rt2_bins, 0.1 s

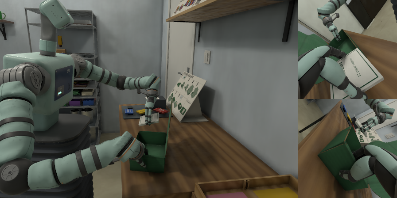R 478 -219 837, 33 21 -92, 10 96 26, 8, tips 12 29 104, 17 49 105, 4 50 105. L 488 68 903, -1 -2 -100, 6 100 -2, 81, tips 13 16 100, 18 -93 103, 4 -92 105. Camera 490 -896 1276, 0 96 -27, 100 1 2

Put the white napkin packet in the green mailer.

0 128 128 128 128 128 128 255 128 128 128 128 128 128 128 128 128 128 119 128 128 128 128 0 128 128 128 128 128 128 128 128 128
